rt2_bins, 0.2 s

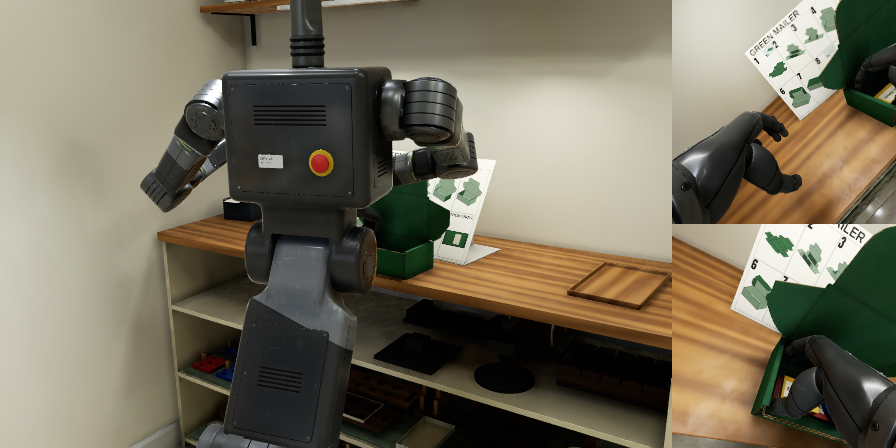R 458 83 880, 12 17 -98, 90 -43 3, 57, tips 15 11 125, 24 83 126, 6 83 126, -10 40 66, -21 40 59. L 509 306 985, 5 -12 -99, -85 51 -10, 62, tips 15 -8 125, 24 -86 126, 6 -86 125, -10 -41 66, -21 -39 60. Base. Camera -1140 -506 1367, 90 37 -25, 37 -93 -3

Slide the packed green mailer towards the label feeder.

0 128 128 128 128 128 128 103 128 128 127 128 128 128 128 128 128 128 128 128 128 128 128 128 128 128 128 128 128 88 128 128 128 128 128 128 128 128 128 128 128 128 128 128 128 128 130 128
